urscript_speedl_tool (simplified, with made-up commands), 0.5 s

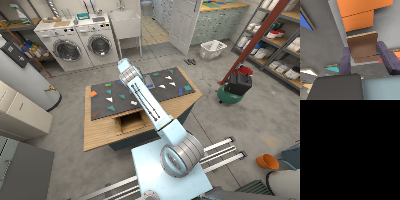R -189 689 710, 0 100 0, 95 0 32, 50. Base. Camera 745, 0 80 60, 100 0 0

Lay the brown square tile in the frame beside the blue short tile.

speedl(in_tool([0.003, 0.000, 0.041, 0.00, 0.00, 0.00]), a=5)
rq_move(98)
set_base([0.000, 0.000, 0.000])
